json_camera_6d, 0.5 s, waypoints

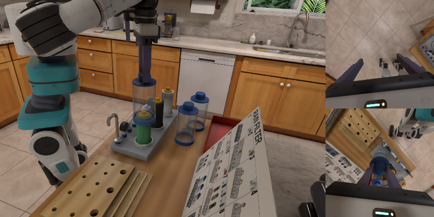R -61 -109 688, -5 88 47, -30 -47 83, 43. L -182 -407 1252, -5 88 47, 54 42 -73, 128. Base. Camera 536, 5 -88 -47
{"right": {"position": [-0.061, -0.109, 0.688], "rotation": [-0.954, 0.097, -0.285, -0.296, -0.467, 0.833], "gripper": 0.043}, "left": {"position": [-0.182, -0.407, 1.252], "rotation": [0.841, -0.216, 0.495, 0.538, 0.420, -0.731], "gripper": 0.128}, "base": [0.000, 0.000, 0.000]}

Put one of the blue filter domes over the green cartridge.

{"right": {"position": [-0.065, -0.038, 0.726], "rotation": [-0.954, 0.095, -0.283, -0.293, -0.468, 0.833], "gripper": 0.033}, "left": {"position": [-0.182, -0.407, 1.253], "rotation": [0.843, -0.213, 0.494, 0.535, 0.423, -0.731], "gripper": 0.128}, "base": [0.000, 0.000, 0.000]}
